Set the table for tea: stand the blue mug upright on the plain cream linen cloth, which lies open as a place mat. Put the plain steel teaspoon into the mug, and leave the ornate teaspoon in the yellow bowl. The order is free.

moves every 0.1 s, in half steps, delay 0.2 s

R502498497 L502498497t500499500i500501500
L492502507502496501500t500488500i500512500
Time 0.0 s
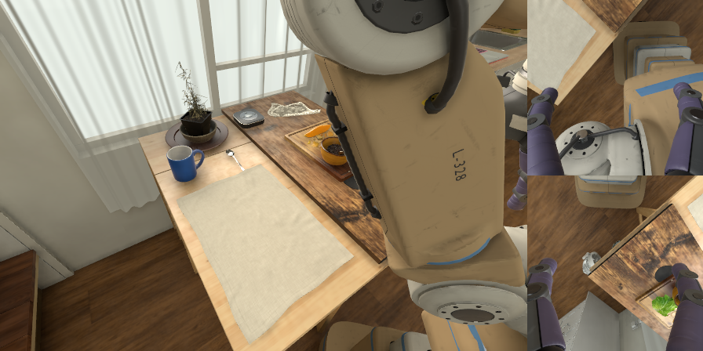C543 R625550327500600500402500521126t500426646i500574647e671507295 L571560307500600500598500479126t500575646i500426647e514500288

L477510521503492502500t500491503i500514504
L460518535508486503500t500497500i500503500
L448522544509482504500t500500499i500502499
L438526554510478507500t500500498i500499498
L428530564511474508500t500498499i500501499e490506493
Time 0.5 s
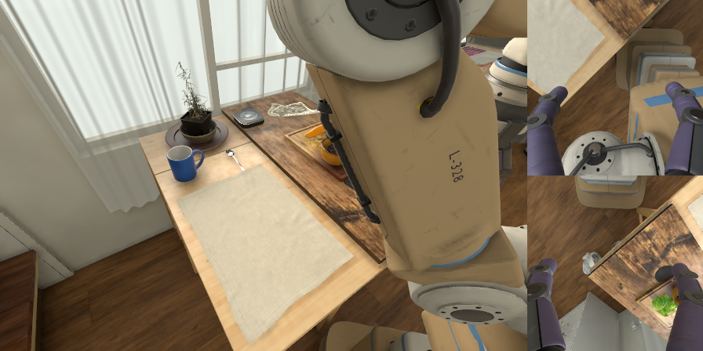C543 R625550327500600500402500521126t500426646i500574647e671507295 L564564315499600503599502488114t500567647i500436648e511502288

L425530566513474509500t500497501i500504501e493504485
L421530564514474508500t500483502i500525502e495502486
L418530564516472509500t500498500i500501500e495502494
L418530564516472509500t500490501i500514501e497502500
L418530564515472511500t500507498i500488497e495506514
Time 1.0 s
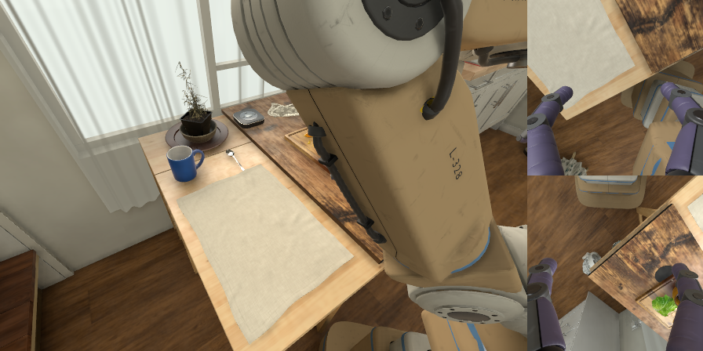C543 R625550327500600500402500521126t500426646i500574647e671506295 L543573332492599511599507513089t500555648i500450649e509504286

L416528565515472511500i500491498e495506516
L415528562514474508500e496506519
L414528561516472509500e491512526
L415526559516472509500
L415526559515472511500
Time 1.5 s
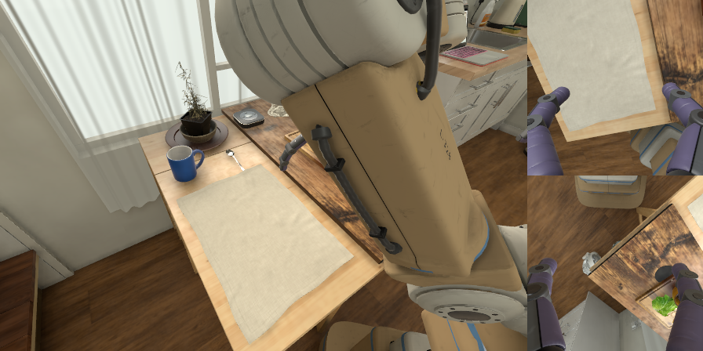C543 R625550327500600500402500521126t500426646i500574647e671506295 L521581350482597518592510537107t500562646i500439647e507506291

L412526560515472511500
L413526558516472509500
L409526557516472509500
L407526556515472511500
L411524554513472509500
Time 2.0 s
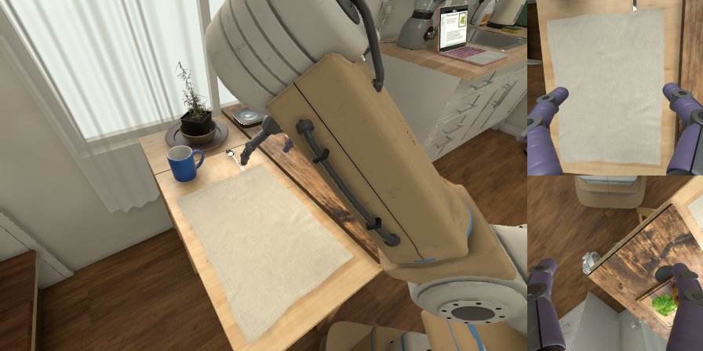C543 R625550327500600500402500521126t500426646i500574647e671506295 L498589366471593522579511560107t500562646i500438647e504512300

L408526554516470509500
L407526553516470509500
L409524550516472509500
L406524551516470509500
L405524549515470511500
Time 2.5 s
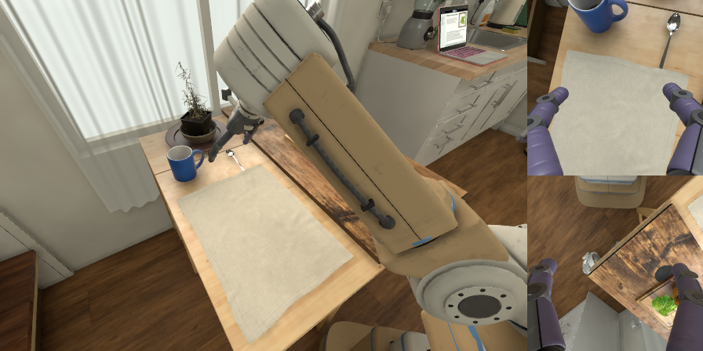C543 R625550327500600500402500521126t500426646i500574647e671506295 L474597380459589522560508579107t500562646i500438647e503519312

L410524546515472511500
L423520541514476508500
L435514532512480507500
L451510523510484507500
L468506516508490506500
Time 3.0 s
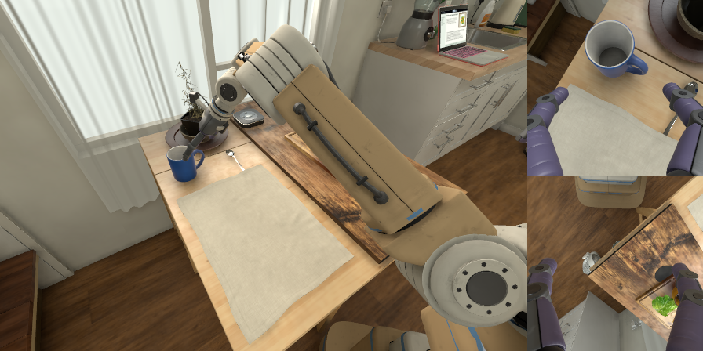C543 R625550327500600500402500521126t500426646i500574647e671506295 L452603392449584520539502592107t500562646i500438647e507530327

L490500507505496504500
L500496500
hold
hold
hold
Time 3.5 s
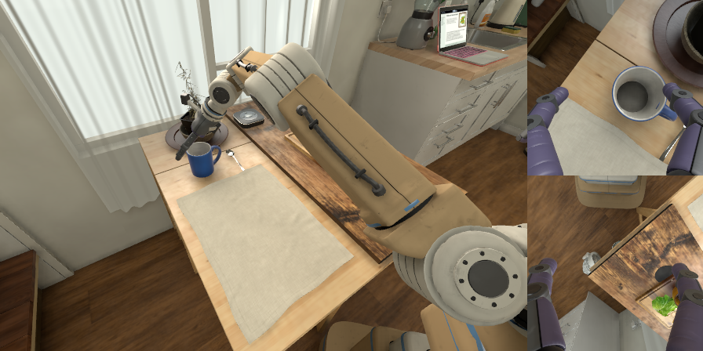C543 R625550327500600500402500521126t500426646i500574647e671506295 L448605394446582520535500594107t500562646i500438647e509534331

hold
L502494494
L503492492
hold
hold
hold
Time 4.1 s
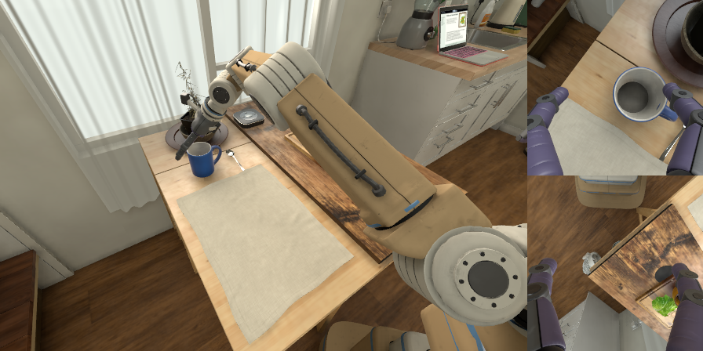C543 R625550327500600500402500521126t500426646i500574647e671506295 L448604394446582520535500594107t500562646i500438647e508533330

L515510511500494500500t500494501i500503501
L528526523500490500500t500485501i500518502
L529540531500490500500t500494501i500506501
L521546533502490501500t500486500i500521500
L502544524t500501500i500504499
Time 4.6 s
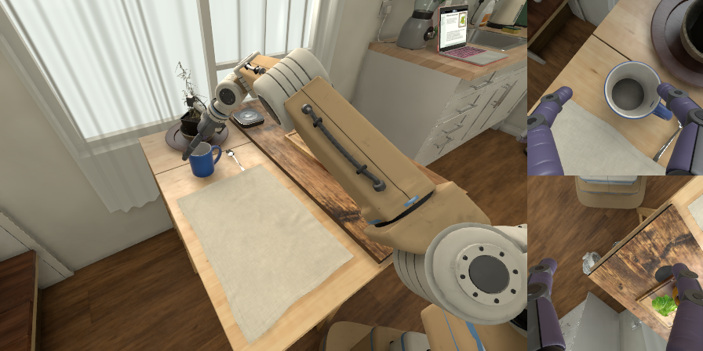C543 R625550327500600500402500521126t500426646i500574647e671506295 L452609398445582517530500595086t500552647i500449648e513539337

L489534515t500507499i500492498
L489518505t500512499i500486499e508538513
Lt500507499i500489499e505516506
Lt500502499i500496499
Lt500499500
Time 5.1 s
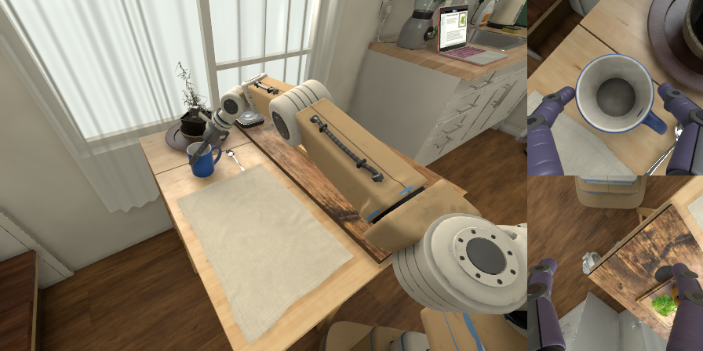C543 R625550327500600500402500521126t500426646i500574647e671506295 L450618403445582516527500596099t500559646i500443647e518549342

L502496494
hold
Lt500487500i500512500
Lt500488500i500513500
Lt500490500i500513500
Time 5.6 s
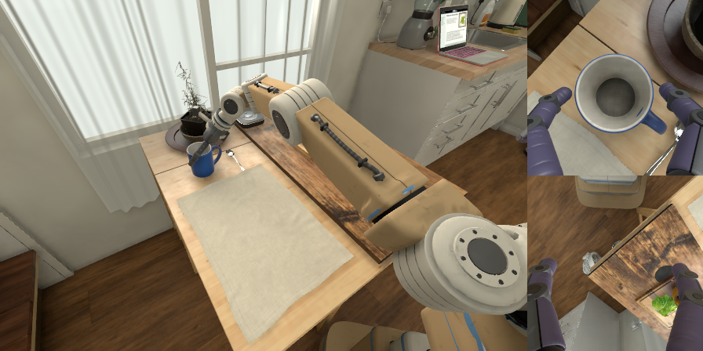C543 R625550327500600500402500521126t500426646i500574647e671506295 L450618403444582516527500596094t500555646i500445646e518549342

Lt500496500i500506500
Lt500497500i500501500
Lt500507500i500502500
Lt500497500i500518499
Lt500484499i500534494
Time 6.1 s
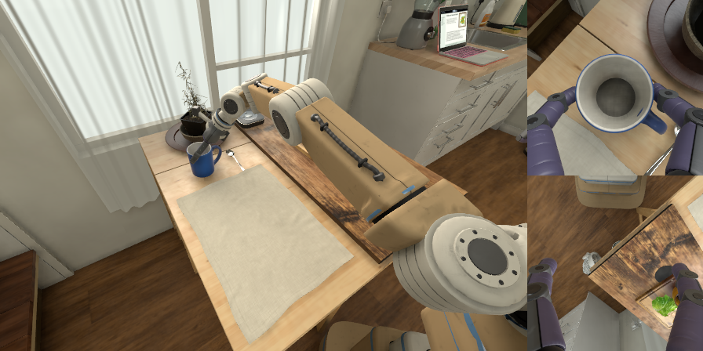C543 R625550327500600500402500521126t500426646i500574647e671506295 L450618403444582516527500596076t500547646i500454646e518549342

Lt500473496i500543488
Li500538489
Lt500468494i500543486
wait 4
L505494494
hold
hold
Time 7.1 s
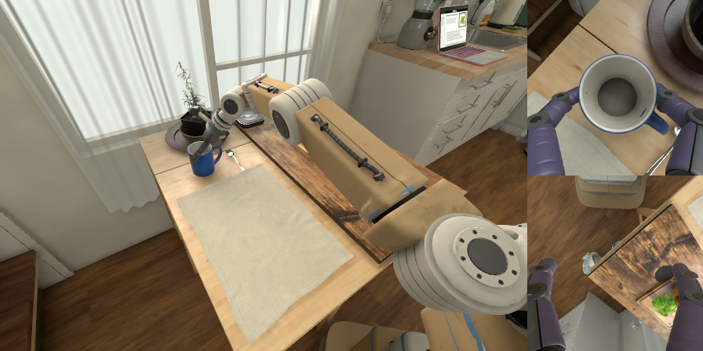C543 R625550327500600500402500521126t500426646i500574647e671506295 L450618403444582516527500596070t500547646i500460646e517549342

hold
L508480489
L517464480
L528452466
L541452451
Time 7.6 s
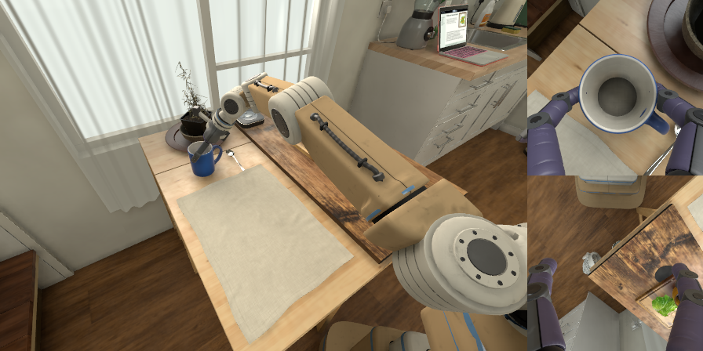C543 R625550327500600500402500521126t500426646i500574647e671506295 L451616402444582516528500596070t500547646i500460646e516544340

L554460436
L566466427498498499500
L569476422
L569484422
L569494419
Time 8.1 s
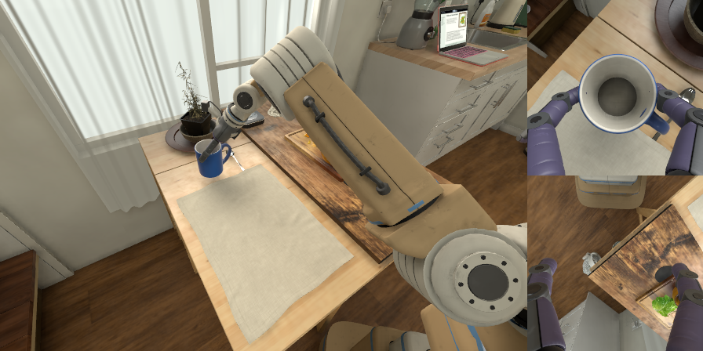C543 R625550327500600499402500521126t500426646i500574647e671506295 L464606388444581517528499596070t500547646i500460646e509525325

L570500417
L569508419
L568514423
L558522434
L547526445
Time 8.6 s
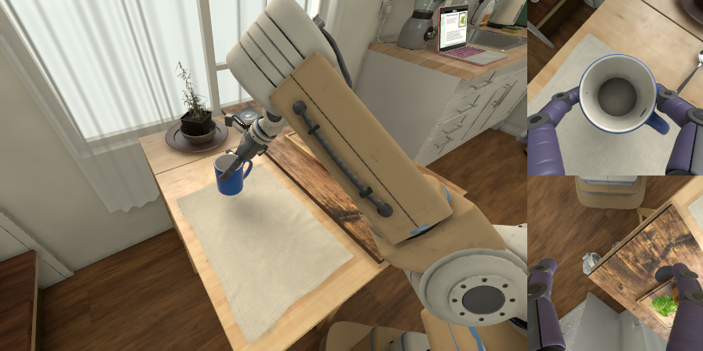C543 R625550327500600499402500521126t500426646i500574647e671506295 L482607368444581517528499596070t500547646i500460646e505519315

L535528459
L523522472498498499500
L513512485
L506502492
hold
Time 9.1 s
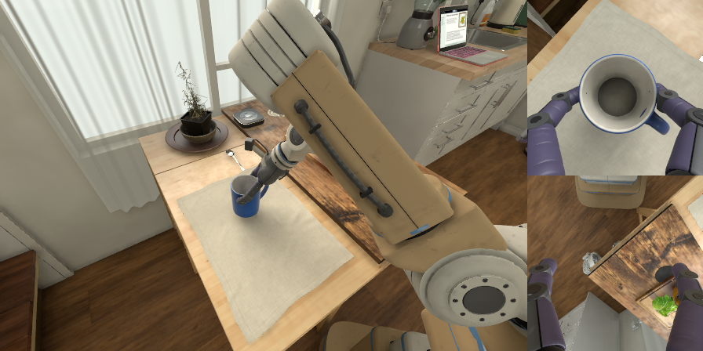C543 R625550327500600500402500521126t500426646i500574647e671506295 L491614357444582516527500596070t500547646i500460646e506520317

hold
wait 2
L503496500
L502496501
hold
hold
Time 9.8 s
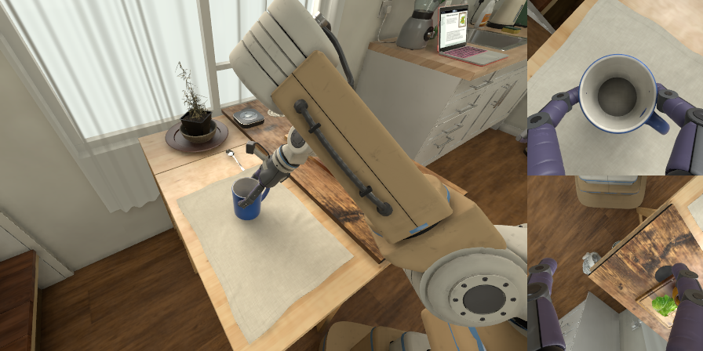C543 R625550327500600500402500521126t500426646i500574647e671506295 L491615357445582515527500596070t500547646i500460646e506520318

hold
L502498497
L502502497
L502506497
L501508498
L501506498
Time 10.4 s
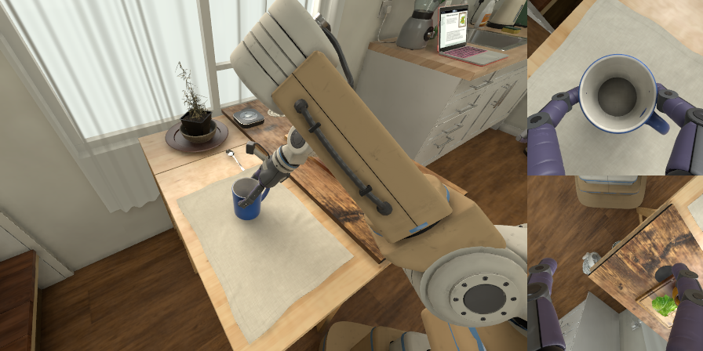C543 R625550327500600500402500521126t500426646i500574647e671506295 L491616357445582515527500596070t500547646i500460646e506521318

L502506497
L502506497
L502494497
hold
hold
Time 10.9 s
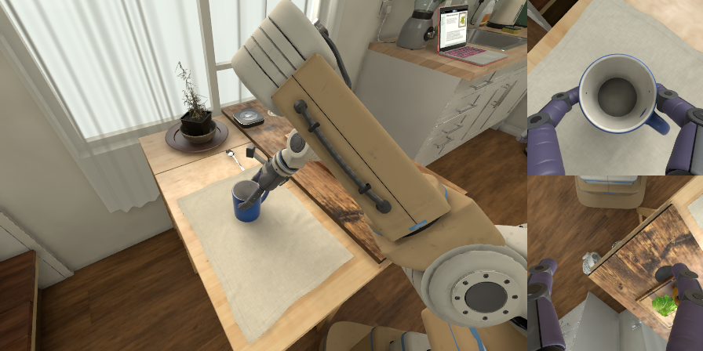C543 R625550327500600500402500521126t500426646i500574647e671506295 L491618357444582516527500596070t500546646i500459646e506522319

hold
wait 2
L501496498t500475497i500539489
Lt500481500i500533494
Lt500497504i500511503
Lt500516503i500486504
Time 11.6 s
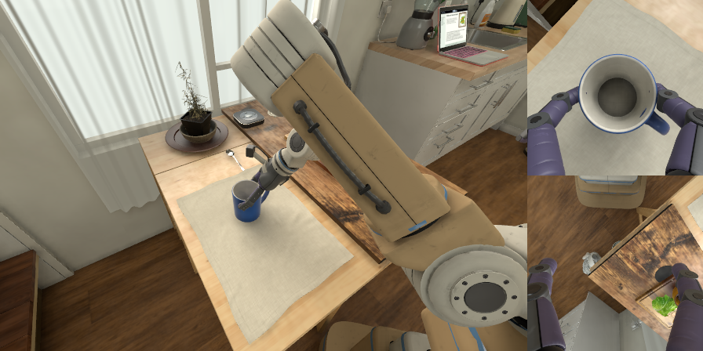C543 R625550327500600500402500521126t500426646i500574647e671506295 L491617357445582515527500596071t500547646i500460646e506522319

Lt500523500i500473501
Lt500523497i500468497
hold
hold
Lt500502499
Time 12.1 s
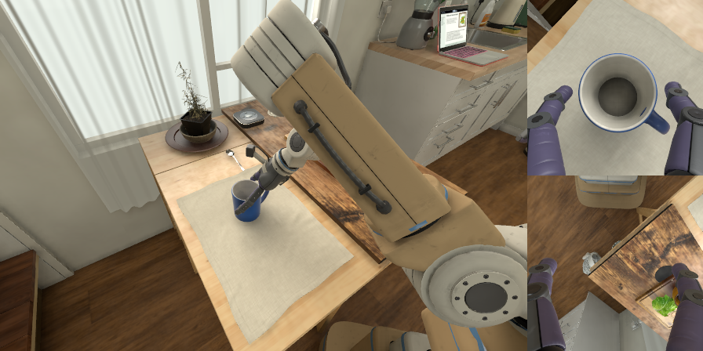C543 R625550327500600500402500521126t500426646i500574647e671506295 L491617357445582515527500596122t500571647i500432649e506522319

hold
L501492498t500494500i500507500
L501474506t500487500i500512500e509482494
L498454516500502500500t500488500i500511500e512472487
L496442536500512497500t500491499i500510499
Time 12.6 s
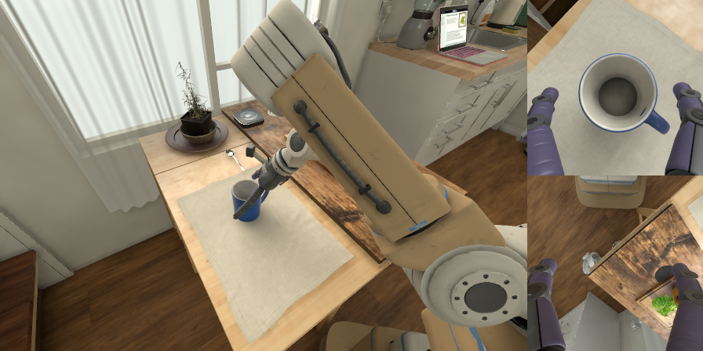C543 R625550327500600500402500521126t500426646i500574647e671506295 L491617357445582515527500596123t500570646i500431647e507520318

L490444557496522495500t500494500i500511500
L485460578495530494500t500495500i500511500
L483478594495534494500t500495500i500512500
L481498600498538493500t500494500i500511497
L482514603498540493500t500493500i500511493
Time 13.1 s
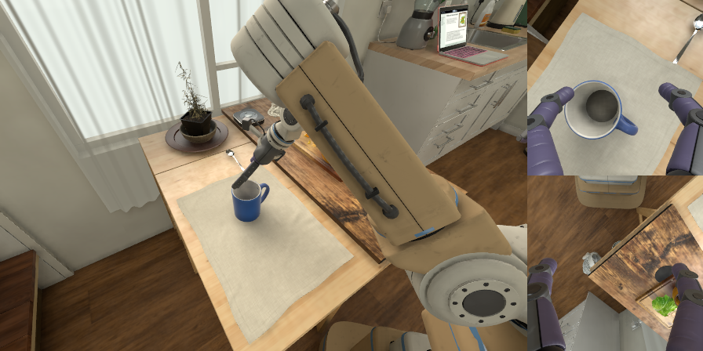C543 R625550327500600500402500521126t500426646i500574647e671506295 L489605372451585521543502590091t500556646i500448647e507517316

L483532594498538493500t500492500i500513487
L484546590498538493500t500492498i500512487
L484560580498538493500t500492495i500511491
L488570568498536493500t500492492i500510496
L491572550499530494500t500490488i500509498
